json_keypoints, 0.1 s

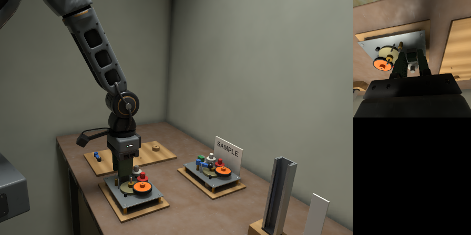R 415 -111 66, 0 0 -100, 25 97 0, 26. Base. Camera 22 -636 422, 72 62 -30, 67 -74 6
{"arm": {"points": [414.1, -110.8, 186.4, 408.8, -133.0, 66.3, 420.5, -88.4, 66.4]}, "base": [0.0, 0.0, 0.000]}

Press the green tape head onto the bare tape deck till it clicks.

{"arm": {"points": [414.6, -111.0, 192.3, 409.3, -133.3, 72.2, 421.0, -88.7, 72.3]}, "base": [0.1, 0.0, 0.000]}
